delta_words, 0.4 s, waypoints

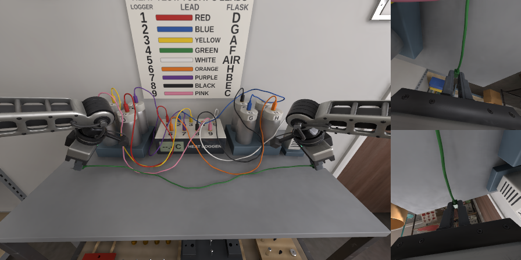R 381 335 342, 55 84 3, 3 -6 100, 11. L -353 326 332, -56 83 0, 11 8 -99, 11. Base. Head -3 31. Camera 1193, 0 52 85, 100 0 0

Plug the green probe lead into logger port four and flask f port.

R left 26 up 106 away 14 tipaway 9 cw 10 tipleft 19 close 11 L right 114 up 91 away 26 tipaway 15 ccw 14 tipright 17 close 11 E501500
